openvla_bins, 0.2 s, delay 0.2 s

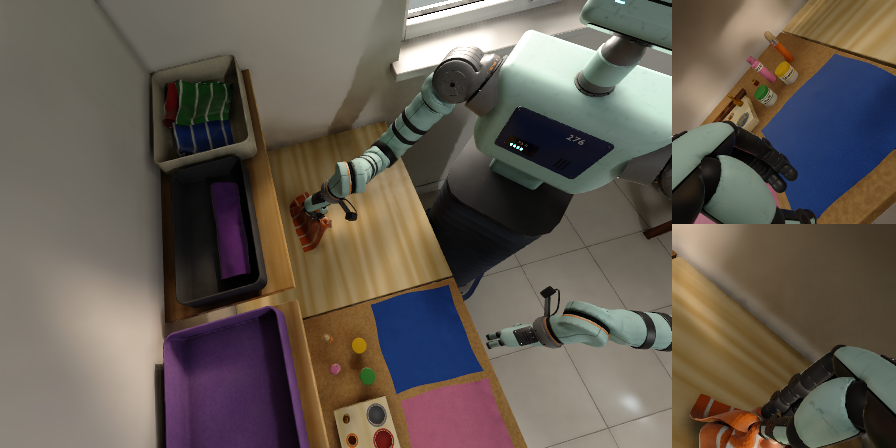R -52 -22 859, 7 40 92, -100 4 5, 0, tips 13 32 105, 19 43 106, 4 37 104. L 411 285 757, 7 40 91, 96 -29 5, 26, tips 13 -20 104, 18 -59 105, 3 -59 105. Base. Camera 955, -7 -40 -92

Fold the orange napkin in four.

136 136 123 128 128 130 0 128 128 128 128 128 128 128 128 128 128 128 128 128 128 128 85 128 128 128 128 128 128 128 128 128 128 128 128
